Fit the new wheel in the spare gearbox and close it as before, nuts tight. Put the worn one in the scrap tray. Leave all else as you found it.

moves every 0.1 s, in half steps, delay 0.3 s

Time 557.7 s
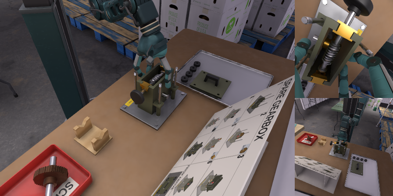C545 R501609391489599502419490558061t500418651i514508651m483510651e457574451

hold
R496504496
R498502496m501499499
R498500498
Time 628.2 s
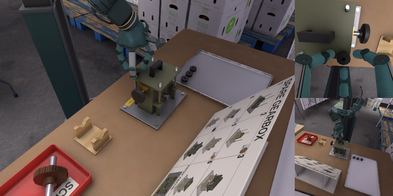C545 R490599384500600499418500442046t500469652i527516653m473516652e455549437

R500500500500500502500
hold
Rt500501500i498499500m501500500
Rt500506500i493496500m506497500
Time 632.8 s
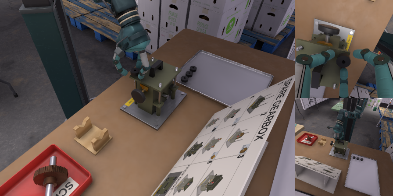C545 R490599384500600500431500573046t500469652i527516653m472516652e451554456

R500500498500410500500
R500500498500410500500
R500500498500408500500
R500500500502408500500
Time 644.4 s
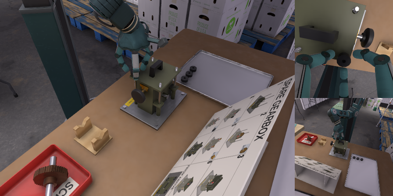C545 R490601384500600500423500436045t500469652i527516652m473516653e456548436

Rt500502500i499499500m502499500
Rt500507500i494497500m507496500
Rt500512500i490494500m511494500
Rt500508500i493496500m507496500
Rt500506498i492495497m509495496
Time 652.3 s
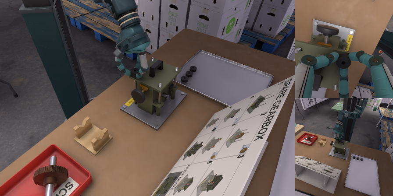C545 R490602384500600500438500578024t500479651i518510651m483510651e451554457

Rt500499500i501500500m500500501
Rt500499500m499500500
Rt500498499i501501499m499501499
Rt500498499i501501499m499501499
Rt500496500i504502500m496502500
Rt500494501i506504500m493504500
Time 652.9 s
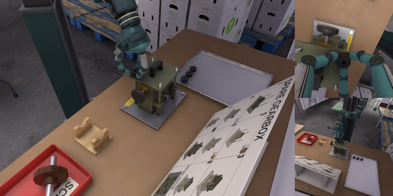C545 R490601384500600500438500578029t500477651i520511652m481511652e451554457

Ri506503501
Rt500496501m496503501
R502500500500498500500i502501501
R502494502500490500500
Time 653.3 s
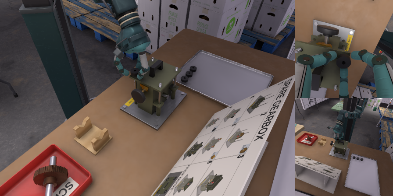C545 R490601384500600500438500578041t500471652i525514652m475514652e451554457

R500484504500478500500
R498486502500452500500t500499500
R498494498500426500500
R500498498500414500500
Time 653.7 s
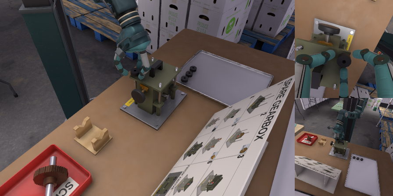C545 R490600385500600500431500573045t500469652i527515653m473516653e451554457

R502500498500410500500
R502500498500408500500
R500500498500408500500
R500500500502410500500
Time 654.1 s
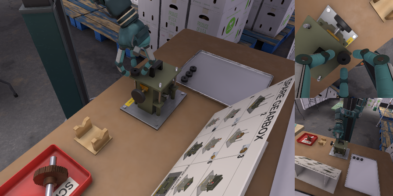C545 R490599385500600500402500519046t500469652i527515653m473516653e452553450

R500500500502412500500
R500506498500430500500
R500516500500458500500
R500514500500480502500
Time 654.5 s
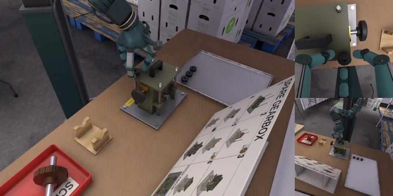C545 R490599385500600500412500452045t500469652i527515653m473516653e455550439

hold
hold
Rt500501501i498499500m502499500
Rt500506501i493496500m507496500
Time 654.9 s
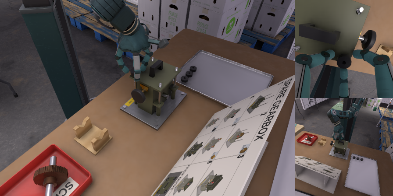C545 R490601384500600500424500435045t500469652i527515653m473516653e456548436

Rt500512500i489494500m511494500
Rt500503499i497498499m503498499
Rt500511496i487493494m513492494
Rt500517492i477487487m522487487
Rt500522489i472484482m527484482
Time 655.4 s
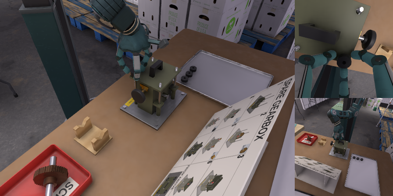C545 R490601384500600500424500435030t500477653i520512653m480512653e456548436

Rt500516492i478487487m522487487
R498498502500502500500
R498498502500524500500t500515493
R498500500500552500500t500516492i477487486m523487486
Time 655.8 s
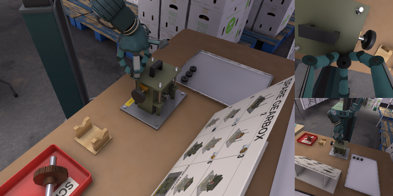C545 R490602384500600500424500435024t500480651i518510651m482510651e456548436

R498498500500566500500t500519490i474485483m526485483
R498498502500570498500t500521489i471484481m529483481
R498500502500572498500t500522488i470483479m530483479
R498498502500572500500i470483479m530483479
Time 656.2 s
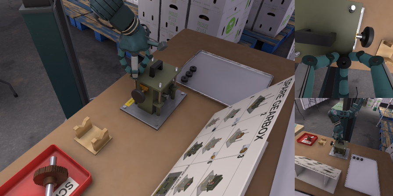C545 R490602384499600500410500456024t500480651i518510651m482510651e454550440

R500498502500570500500
R500498502498570500500
R500498502498572500500
R500498502498570500500
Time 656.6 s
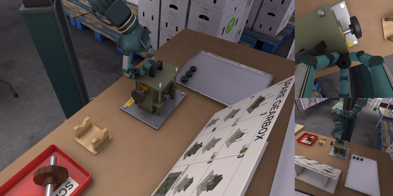C545 R490602384500600501400500509024t500480651i517510651m482510651e452553449

R500498502500570500500
R500498504500568498500
R500498504498546498500
R502498502498520500500
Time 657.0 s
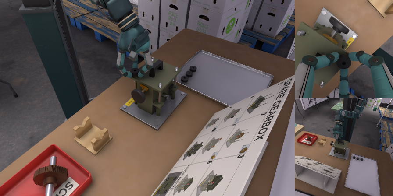C545 R490602384500600500419500558024t500480651i517510651m482510651e451554455

hold
hold
Rt500519490i474486483m527485483
Rt500508496i488494494m512493494
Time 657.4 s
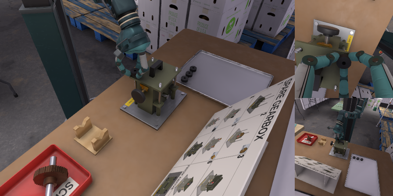C545 R490602384500600500438500578024t500480651i517510651m482510651e451554457

Rt500499500i500500501m500500501
Rt500499500i501500500m499500500
R500498502t500499500i501501500m499501500
R500500502t500498500i501501499m499501499
Rt500496499i503502499m496502499
Rt500491500i507504499m494504500
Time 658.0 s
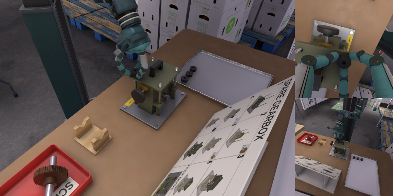C545 R490601384500600500438501578029t500478651i520512652m480511652e451554457

Rt500493501i507504500
Ri504503501m496502501
Rm498501501
R500492500500490500500
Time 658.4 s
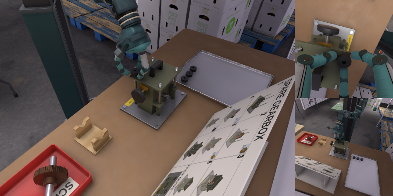C545 R490601384500600500438500578042t500470651i525515651m475514652e451554457

R500484500500476500500m499501500
R500486500500452500500
R498494500500426502500
R500498498500412500500
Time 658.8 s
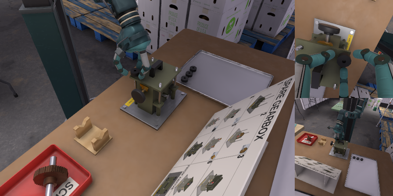C545 R490600384500600500431500573045t500469652i527516652m473515652e451554457

R500500498500410500500
R500500498500410500500t500499500
R500500498502408500500
R500500498502408500500
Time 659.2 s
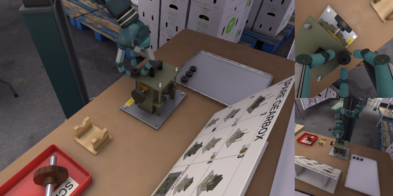C545 R490599385500600499402500519046t500469652i527516652m473516652e452553450

R500500500500410500500
R502506500500432500500
R502516500502458500500
R500514500502480502500
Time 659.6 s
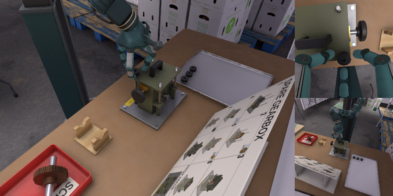C545 R490599384500600499413500452046t500468652i527516652m473516652e455550439

R498504500500494502500
hold
R500500500
Rt500501500i499499500m501500500
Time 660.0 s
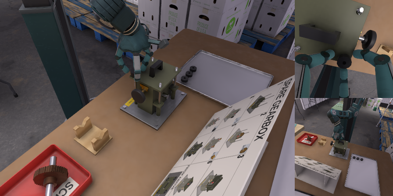C545 R490601384500600500424500435046t500468652i527516652m473516652e456548436

Rt500506500i494497500m506497500
Rt500511500i490494500m510494500
Rt500511500i490494500m510494500
Rt500504499i494497498m506497498
Rt500511495i484491492m516491492
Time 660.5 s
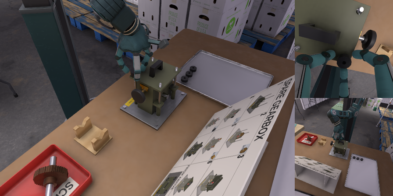C545 R490601384500600500424500435036t500474652i523513652m477513652e456548436

Rt500520489i473484482m527485482
Rt500524487i469482478m530483479
R500498500500502500500
R498498500500524500500t500522488i471483479
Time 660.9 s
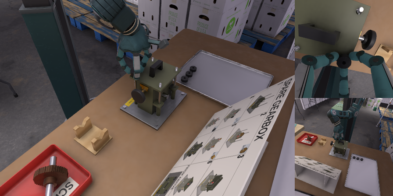C545 R490602384500600500424500435025t500480651i518510652m482510652e456548436

R498498500500552498500m530483479
R498498502500566498500
R498498502500570500500
R498498502500570500500
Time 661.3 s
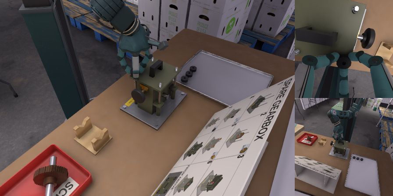C545 R490602384500600500413500451024t500480651i517510651m482510651e455550438

R498498502498570500500
R500498502498570500500
R500498502500570500500
R500498502500570500500
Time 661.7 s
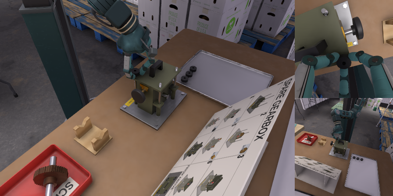C545 R490602384500600500400500502024t500480651i517510651m482510651e452552447

R500498504498570500500
R500498504498570500500
R500498504498568500500
R502498502498546500500
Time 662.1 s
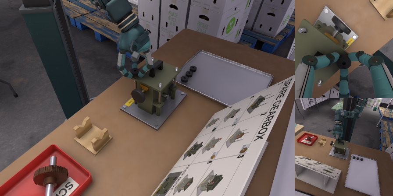C545 R490602384500600500415500553024t500480651i517510651m482510651e451554454

R502498502500518500500
R502498502500504500500
hold
Rt500518491i474486484m526485483
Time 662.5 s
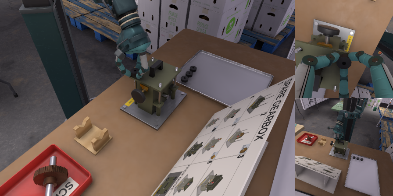C545 R490602384500600500438500578024t500480651i517510651m482510651e451554457

Rt500508496i488494494m512493494
Rt500499500i500500501m500500501
Rt500499500i501500500m499500500
Rt500499500i501501500m499501500
R500500502t500498500i501501499m498501499
Rt500496500i503502499m496502500
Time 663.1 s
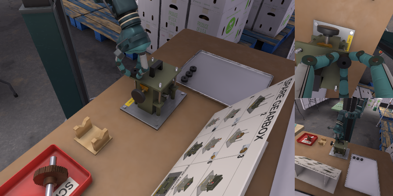C545 R490601384500600500438500578028t500478651i519511653m481511652e451554457

Rt500491500i507504499m494504500
Rt500493501i507504500
Ri505503501
Rt500498501i502501501
R500494500500490500500m499501500
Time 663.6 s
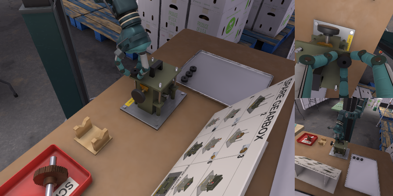C545 R490601384500600500438500578039t500472651i524514652m476514652e451554457

R500486502500478500500
R500486500500452500500
R500494500500426500500
R500498500500412500500
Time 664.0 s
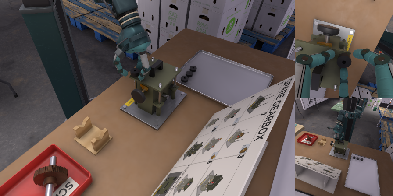C545 R490601384500600500434500575046t500469652i528516652m473515652e451554457

R500500498500408500500
R500500498502410500500
R500500498502410500500
R500500500500408500500
